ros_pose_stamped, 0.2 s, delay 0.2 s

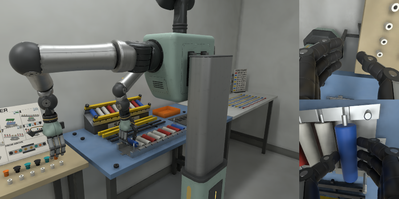R 336 66 68, 0 -21 -98, 0 98 -21, 27, tips 0 -24 145, 23 20 147, 0 20 146, -23 20 147. L 366 472 129, -6 -1 -100, 100 0 -6, 24, tips 0 22 145, 23 -20 147, 0 -20 147, -23 -20 147. Base. Camera -538 745 579, 70 -67 -23, -69 -73 0
right_pose: {position: {x: 0.3363, y: 0.0656, z: 0.0680}, orientation: {x: -0.001, y: 0.994, z: -0.105, w: 0.000}}
right_gripper: {position: 0.0265}
right_thumb: {thumb_x: 0.0000, thumb_y: -0.0239, thumb_z: 0.1445}
right_index: {index_x: 0.0230, index_y: 0.0203, index_z: 0.1470}
right_middle: {middle_x: 0.0000, middle_y: 0.0203, middle_z: 0.1463}
right_ring: {ring_x: -0.0230, ring_y: 0.0203, ring_z: 0.1469}
left_pose: {position: {x: 0.3663, y: 0.4722, z: 0.1294}, orientation: {x: -0.706, y: -0.707, z: 0.024, w: 0.020}}
left_gripper: {position: 0.0238}
left_thumb: {thumb_x: 0.0000, thumb_y: 0.0216, thumb_z: 0.1447}
left_index: {index_x: 0.0230, index_y: -0.0200, index_z: 0.1465}
left_middle: {middle_x: 0.0000, middle_y: -0.0200, middle_z: 0.1465}
left_ring: {ring_x: -0.0230, ring_y: -0.0200, ring_z: 0.1465}
base: {forward: 0.0000, left: 0.0000, turn_left: 0.000}

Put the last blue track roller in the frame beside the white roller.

right_pose: {position: {x: 0.3340, y: 0.0624, z: 0.0488}, orientation: {x: 0.003, y: 0.994, z: -0.105, w: -0.001}}
right_gripper: {position: 0.0116}
right_thumb: {thumb_x: 0.0000, thumb_y: -0.0179, thumb_z: 0.1425}
right_index: {index_x: 0.0230, index_y: 0.0162, index_z: 0.1455}
right_middle: {middle_x: 0.0000, middle_y: 0.0178, middle_z: 0.1453}
right_ring: {ring_x: -0.0230, ring_y: 0.0163, ring_z: 0.1454}
left_pose: {position: {x: 0.3663, y: 0.4724, z: 0.1293}, orientation: {x: -0.706, y: -0.707, z: 0.024, w: 0.020}}
left_gripper: {position: 0.0245}
left_thumb: {thumb_x: 0.0000, thumb_y: 0.0220, thumb_z: 0.1448}
left_index: {index_x: 0.0230, index_y: -0.0203, index_z: 0.1466}
left_middle: {middle_x: 0.0000, middle_y: -0.0203, middle_z: 0.1466}
left_ring: {ring_x: -0.0230, ring_y: -0.0203, ring_z: 0.1466}
base: {forward: 0.0000, left: -0.0001, turn_left: 0.000}
